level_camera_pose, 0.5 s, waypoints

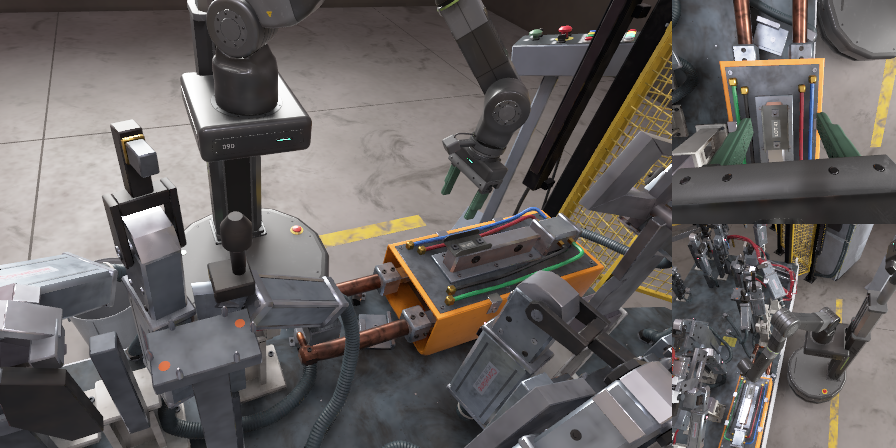R 320 557 716, -10 99 -2, -43 -3 90, 72. Camera 1352, 7 67 74, 99 -10 0
R580639429490599498457497590072

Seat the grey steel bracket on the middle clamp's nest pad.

R597653431500600500461500592072
